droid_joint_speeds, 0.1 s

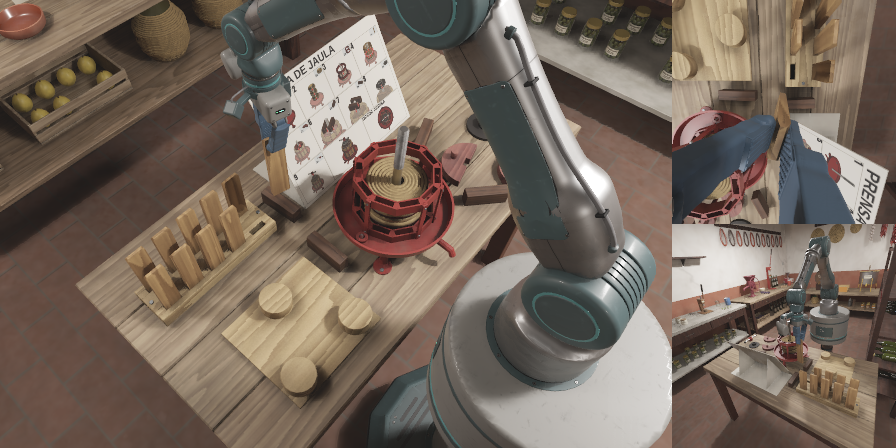R joints 3 36 93 0 51 107, 621 -27 296, 0 0 -100, 94 -34 0, 11. Torso joints 255. Base. Camera 98 430 1029, 35 -43 -83, -79 -62 -1

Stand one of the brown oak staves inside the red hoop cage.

[0.18, -0.20, 0.14, -0.01, 0.07, 0.50, 1.00, 0.000, 0.000, 0.000, 0.00]
